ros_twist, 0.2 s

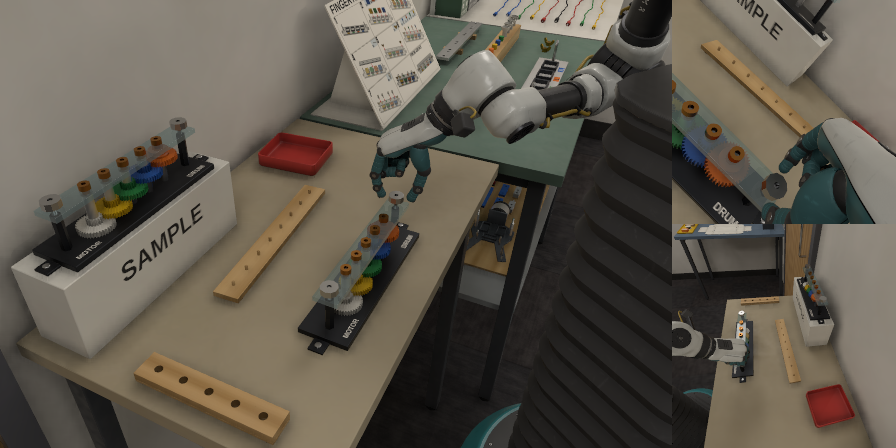R 304 -349 94, 5 2 -100, 76 -65 2, 20, tips 15 22 124, 15 71 125, 7 44 67, -10 41 59, -22 41 54. Base. Camera 765 300 608, -38 -71 -59, -88 47 0

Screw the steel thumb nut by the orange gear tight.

twist: {linear: {x: 0.001, y: 0.001, z: -0.003}, angular: {x: -0.02, y: 0.01, z: 0.09}}
gripper: {position: 0.020}
thumb: {thumb_x: 0.000, thumb_y: 0.000, thumb_z: 0.000}
index: {index_x: 0.000, index_y: -0.005, index_z: 0.000}
middle: {middle_x: -0.005, middle_y: -0.002, middle_z: 0.021}
ring: {ring_x: 0.000, ring_y: -0.004, ring_z: 0.009}
little: {little_x: 0.001, little_y: -0.009, little_z: 0.013}
cmd_vel: {linear: {x: 0.000, y: 0.000}, angular: {z: 0.00}}
